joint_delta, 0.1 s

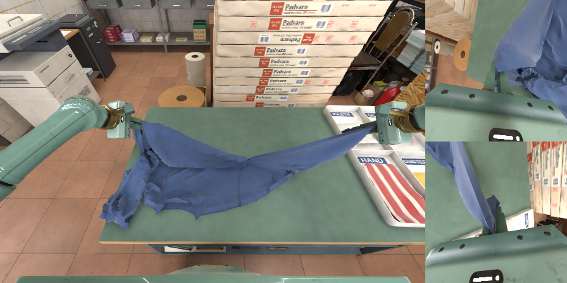R joints 60 79 -67 91 105 -56 -70, 508 -477 1056, 52 19 -84, 85 0 52, 3. L joints 41 49 -41 97 80 -65 -49, 564 254 1027, 55 -39 -74, -80 -1 -59, 7. Torso joints 437. Base. Head 0 50. Camera 114 0 1470, 64 0 -77, 0 -100 0

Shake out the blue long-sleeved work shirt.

R488456497441490519470501 L499441505423462522452499 B500500500 E501499
